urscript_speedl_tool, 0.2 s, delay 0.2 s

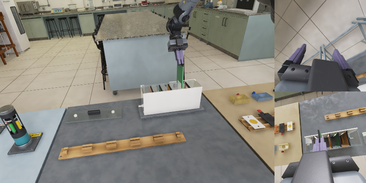R 206 335 850, 8 79 -61, -99 0 -13, 4. L 219 444 -22, 0 100 0, -70 0 71, 94. Base. Camera 1415, -3 50 86, 100 7 0

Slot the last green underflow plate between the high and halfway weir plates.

speedl(in_tool([-0.006, 0.001, 0.067, 0.00, -0.22, 0.00]), a=5) # right
rq_move(254) # right
speedl(in_tool([0.000, 0.000, 0.000, 0.00, 0.00, 0.00]), a=5) # left
rq_move(0) # left
set_base([0.000, 0.000, 0.00])
